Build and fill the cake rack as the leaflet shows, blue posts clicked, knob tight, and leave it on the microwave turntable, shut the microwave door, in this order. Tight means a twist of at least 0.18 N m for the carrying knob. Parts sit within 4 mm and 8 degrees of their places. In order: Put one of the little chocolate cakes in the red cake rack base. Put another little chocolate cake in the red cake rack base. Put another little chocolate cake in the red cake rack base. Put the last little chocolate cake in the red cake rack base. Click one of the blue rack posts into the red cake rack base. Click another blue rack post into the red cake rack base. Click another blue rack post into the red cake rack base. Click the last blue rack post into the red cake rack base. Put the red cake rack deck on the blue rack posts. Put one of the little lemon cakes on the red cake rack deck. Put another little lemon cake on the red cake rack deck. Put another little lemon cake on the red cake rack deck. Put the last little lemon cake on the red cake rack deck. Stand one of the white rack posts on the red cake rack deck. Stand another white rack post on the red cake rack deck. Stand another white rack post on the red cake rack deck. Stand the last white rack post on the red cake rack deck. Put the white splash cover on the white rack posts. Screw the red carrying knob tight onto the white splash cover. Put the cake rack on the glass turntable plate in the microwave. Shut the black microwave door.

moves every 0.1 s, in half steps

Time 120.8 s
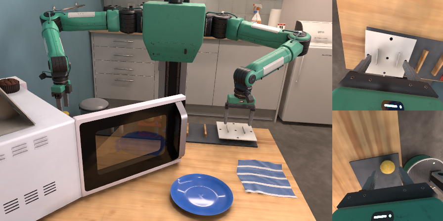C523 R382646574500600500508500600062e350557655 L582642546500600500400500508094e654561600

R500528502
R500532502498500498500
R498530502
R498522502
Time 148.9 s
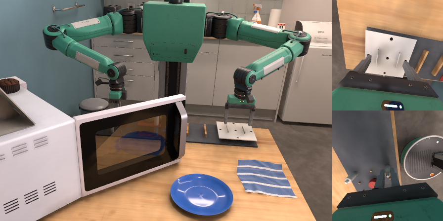C523 R447650572500600500508500600017e368568614 L583642546500600500400500508094e654561600

R500486502
R500472500
R510450496e506476488
R524434489e513468476
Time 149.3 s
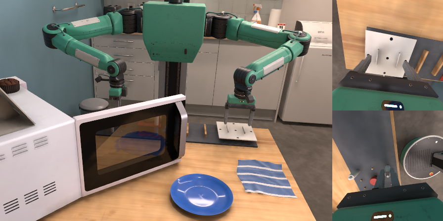C523 R447644571500600500509500600017e368565613 L582642546500600500400500508094e654561600

R547440478
R567456468
R579464459
R579466459
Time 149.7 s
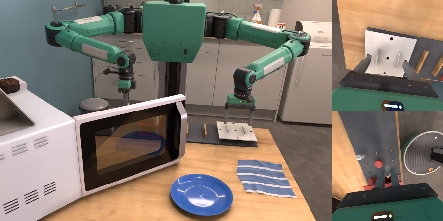C523 R460633564500600500509500600017e377562601 L583642546500600500400500508094e654561600

R577472461
R571478465
R553488474
R531498483
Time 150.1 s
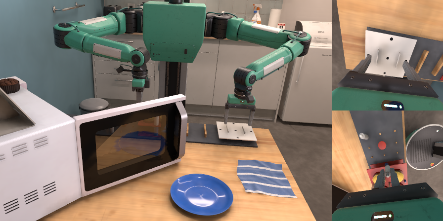C523 R475629556500600500509500600017e389561590 L583642546499600500400499508094e654561600

R514502493
hold
R498498502
hold
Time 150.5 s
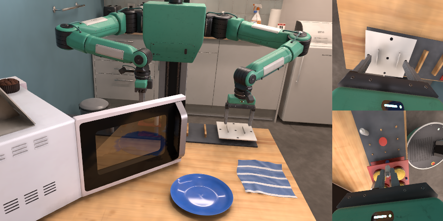C523 R477629555500600500509500600017e391562589 L583642546499600500400499508094e654561600

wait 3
R500500502
R502504500
R504506500
R504506500498500500500
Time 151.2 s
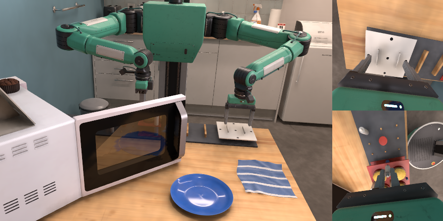C523 R478631555500600500509500600017e391562589 L583642546499600500400499508094e654561600

R504506500
R502508502
R500510502
R500510502
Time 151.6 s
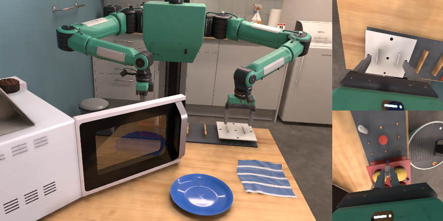C523 R478633555500600499509501600017e392563588 L583642546499600500400499508094e654561600

R500510502
R500508502e502498498
R498508502
R498508502
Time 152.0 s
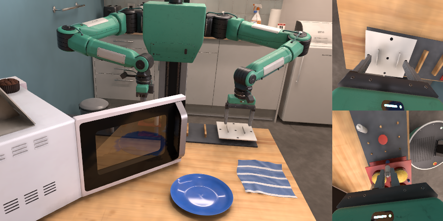C523 R478635555500600499509501600017e392563588 L583642546499600500400499508094e654561600

R498510502
R500510502
R498498502
hold
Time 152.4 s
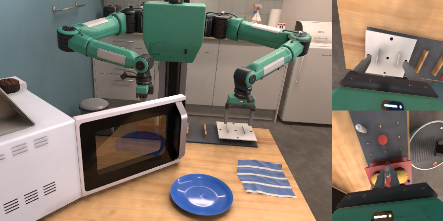C523 R478636555500600499509501600017e393564588 L583642546499600500400499508094e654561600

hold
R500498502
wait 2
R498498502500500500510
hold
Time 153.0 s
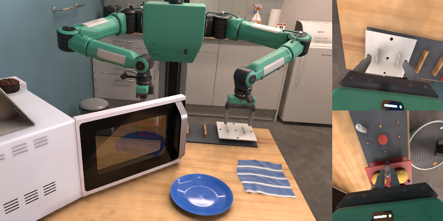C523 R478636555500600499509501600024e393564588 L583642546499600500400499508094e654561600

hold
hold
hold
R500490502
R498476502
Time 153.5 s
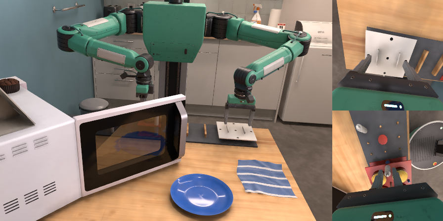C523 R478634555500600499509501600027e392564588 L583642546499600500400499508094e654561600

R486460497500500500503
R468448489
R443464482
R423496475
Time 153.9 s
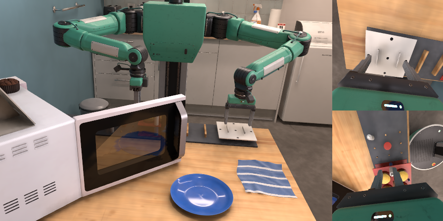C523 R470627552500600499509501600030e388559591 L583642546499600500400499508094e654561600

R413524471
R413538471
R419542473
R425540473500502500500
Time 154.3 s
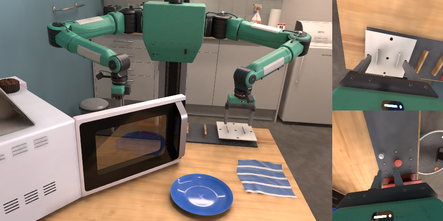C523 R452635545500600500509500600030e379562599 L583642546500600500400499508094e654561600

R439532478
R460522487500500500500e490502510
R478510495
R492502498
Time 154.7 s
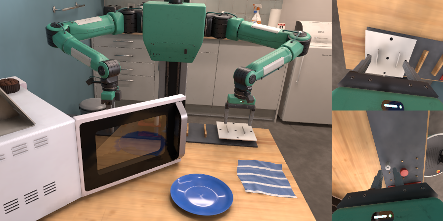C523 R444639543500600500509500600030e376563603 L583642546500600500400500508094e654561600

hold
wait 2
R500510502
R500522502
R502534504
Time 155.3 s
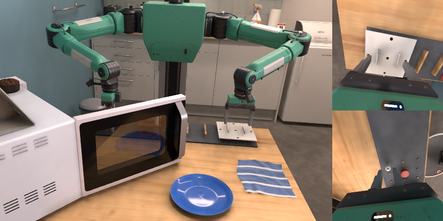C523 R444642543500600500509500600030e376564603 L583642546500600500400500508094e654561600

R502538504
R500536502
R498526502
R500514504
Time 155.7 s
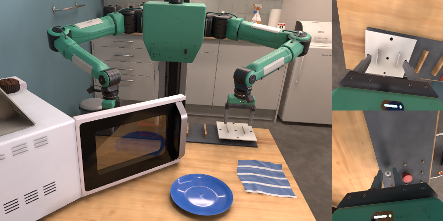C523 R444649543500600500509500600030e377567602 L583642546500600500400500508094e654561600

R500504502
hold
R500498502
R500498502500500500470
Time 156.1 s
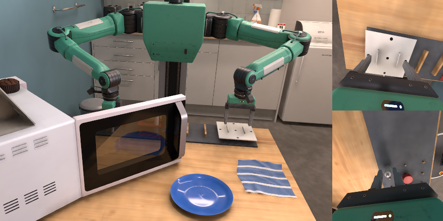C523 R444650543500600500509500600029e377568602 L583642546500600500400500508094e654561600

hold
hold
hold
R500496502
R500482502
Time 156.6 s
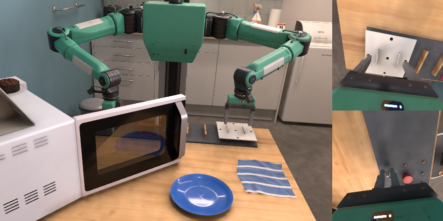C523 R444649543500600500509500600017e377568602 L583642546500600500400500508094e654561600

R502464504
R514440511
R531424521
R555422532
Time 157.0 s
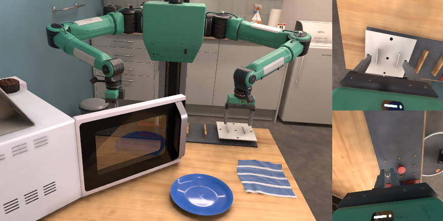C523 R449636546500600500509500600017e376563602 L583642546500600500400500508094e654561600

R572434543e523472473
R580440545
R580442547
R582448549
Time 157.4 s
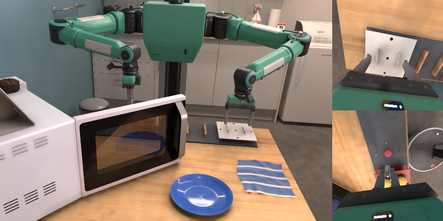C523 R466624555500600500509500600017e382558596 L583642546500600500400500508094e654561600

R584458549
R588482551
R590506553
R586526551
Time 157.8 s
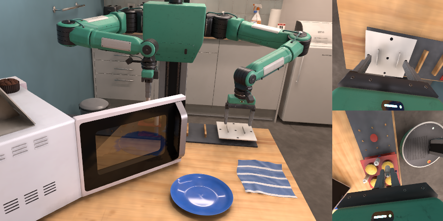C523 R486622565500600500509500600017e393557587 L583642546500600500400500508094e654561600

R576536545e563520464
R549538532e547518476
R525532517e520524491
R506520506e508516498
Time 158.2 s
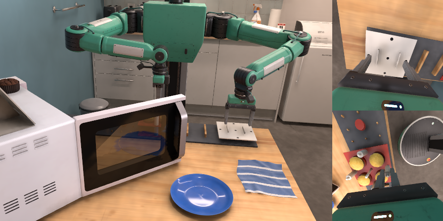C523 R495629571500600500509500600017e403562581 L583642546499600500400499508094e654560600

Re502508500
hold
hold
hold
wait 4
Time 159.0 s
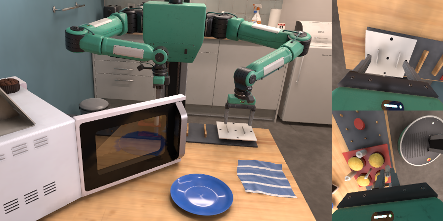C523 R495630571500600500509500600017e403563581 L583642546499600500400499508094e654561600

R502502502
R504504502
R506506502
R504506502
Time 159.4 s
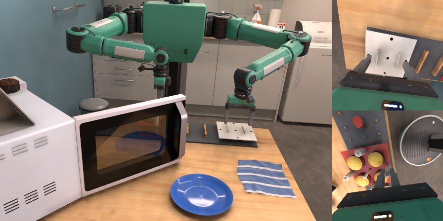C523 R496631570500600500509500600017e404563581 L583642546499600500400499508094e654561600

R502508502
R500508502
R500508502
R500508502
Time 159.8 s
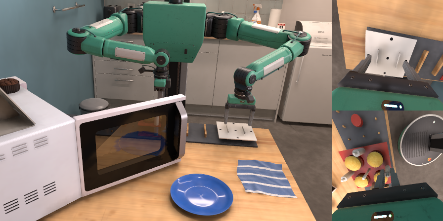C523 R497633570500600500509500600017e405565581 L583642546499600500400499508094e654561600

R498510502
R498510502
R498508502
R498508502
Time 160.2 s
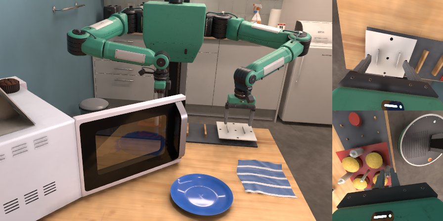C523 R497635571500600500509500600017e405566581 L583642546499600500400499508094e654561600

R498508502
R498510502
R498510502
R498498502
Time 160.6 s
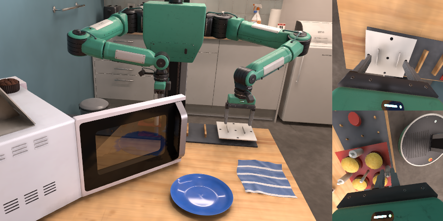C523 R497636571500600500509500600017e405567581 L583642546499600500400499508094e654560600

hold
hold
hold
hold
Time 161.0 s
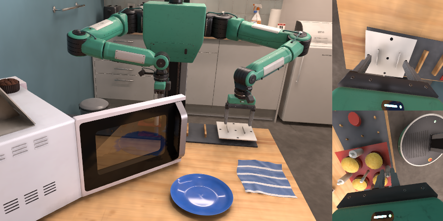C523 R497636571500600500509500600017e405567581 L583642546499600500400499508094e654561600

hold
R498498500500500500510
hold
R500498502
R500500502498500498500
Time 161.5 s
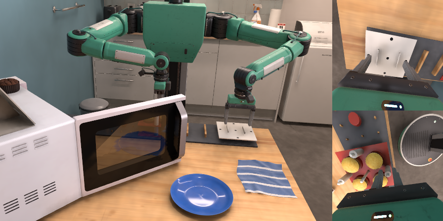C523 R497636570500600500509500600027e405566581 L583642546499600500400499508094e654561600

R498496502
R498482502
R496464502500498500521
R486452499500492500500
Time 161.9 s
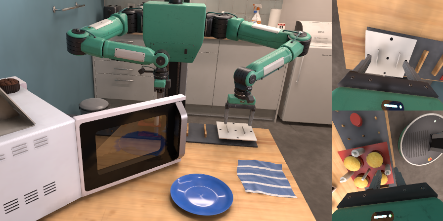C523 R497632570501600500509500600047e405565581 L583642546499600500400499508094e654561600

R476450495500484500500
R464468489500474500500
R455486486500466500500
R451498486500464500500
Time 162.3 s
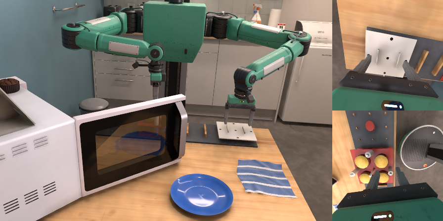C523 R490625568501600500491500600048e398560584 L583642546499600500400499508094e654561600

R451500486500464500500
R451500486500464500500
R449498484500464500500
R449500484500464500500
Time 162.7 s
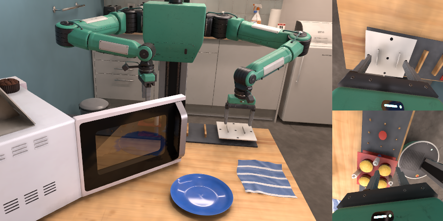C523 R479626564501600500464500593048e390559589 L583642546499600500400499508094e654561600

R451502486500464500500
R453506486500464500500
R453512486500464500500
R451528484500464500500e477502521
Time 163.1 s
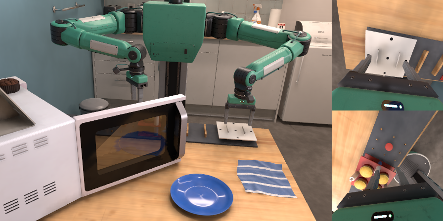C523 R469627561501600500441500581048e383558595 L583642546499600500400499508094e654561600

R447546484500464500500
R449564484500464500500
R453572486498468500500
R466560491498476500500
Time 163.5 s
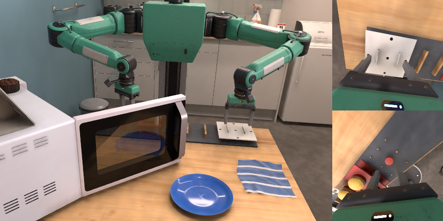C523 R459640557501600500422500563048e378562600 L583642546500600500400499508094e654561600

R478538495500486500500
R492516498500492500500
hold
R500498502
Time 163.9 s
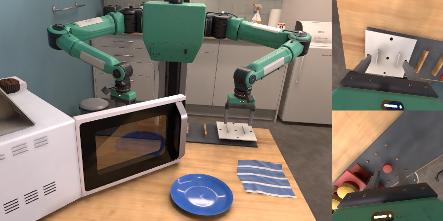C523 R456645556500600501417500556048e378564601 L583642546500600500400500508094e654560600

hold
hold
R500514502 L498506506
R500528502498502500500 L498514512
R500536502 L499524514
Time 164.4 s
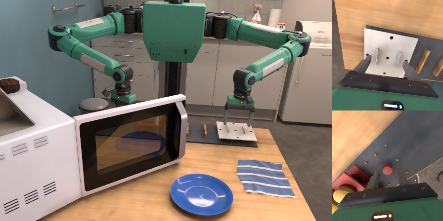C523 R456649557500600500418500557048e378566601 L582645547500600500400500508094e654561600

R500532502 L498530510
R500520502 L498528506
L498522502
L500510502
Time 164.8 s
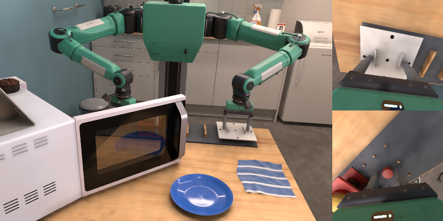C523 R456653556500600500418500557048e379568600 L582650548500600500400500508094e654564600

L500502502
hold
R500498502500500500460 L498498502500500498460
R500498502500500500460 L498498502500500498460
